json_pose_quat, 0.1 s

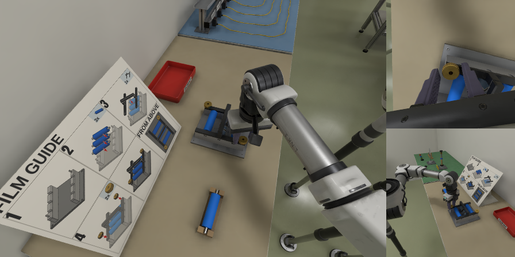R 567 96 69, 0 0 -100, 89 45 0, 37. Base. Camera 590 429 576, 22 -52 -82, -94 -33 -4
{"arm": {"position": [0.567, 0.096, 0.069], "rotation": [0.001, 0.523, 0.852, -0.001], "gripper": 0.037}, "base": [0.000, 0.000, 0.000]}

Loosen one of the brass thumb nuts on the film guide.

{"arm": {"rotation": [0.001, 0.705, 0.710, -0.001]}}
